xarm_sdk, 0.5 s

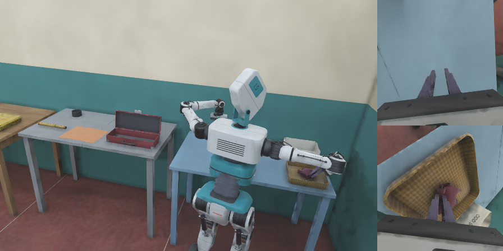R 445 -467 840, 33 42 -85, 38 76 53, 9. L 500 297 942, 0 0 -100, -17 99 0, 30. Base. Camera -1425 -405 1895, 82 41 -40, 47 -88 5
right.set_servo_cartesian([444.9, -466.7, 839.9, 148.1, 5.2, 150.5])
right.set_gripper_position(63)
left.set_servo_cartesian([499.8, 297.0, 942.1, -179.9, -0.1, -170.2])
left.set_gripper_position(198)
base.move(0.0, 0.0, 0.0)

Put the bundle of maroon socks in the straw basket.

right.set_servo_cartesian([444.5, -466.7, 839.5, 148.2, 5.2, 150.5])
right.set_gripper_position(231)
left.set_servo_cartesian([499.7, 296.9, 942.2, -179.9, -0.1, -170.2])
